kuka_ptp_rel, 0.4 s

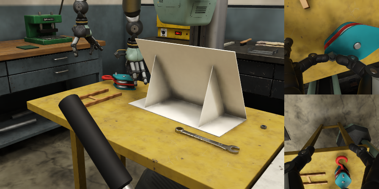R joints 110 55 -122 116 -71 3 -50, 461 -299 1002, 0 0 -100, -94 -33 0, 72, tips 0 -46 145, 23 103 129, 0 44 147, -23 102 129. L joints 106 1 -129 125 -43 -10 -65, 316 -6 923, 0 -11 -99, 0 -99 11, 12, tips 0 17 129, 23 -83 143, 0 -12 130, -23 -92 138. Torso joints 829. Base. Camera 864 1139 1263, -44 -84 -32, -89 46 0

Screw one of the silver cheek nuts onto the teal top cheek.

R: PTP_REL {A1 -0.28, A2 -0.07, A3 -0.10, A4 -0.12, A5 0.24, A6 -0.23, A7 -0.05}
L: PTP_REL {A1 0.67, A2 -0.61, A3 -1.34, A4 -1.17, A5 2.18, A6 2.33, A7 -16.42}
L: GRIP(0.0)
SET_torso({t1 2.3})
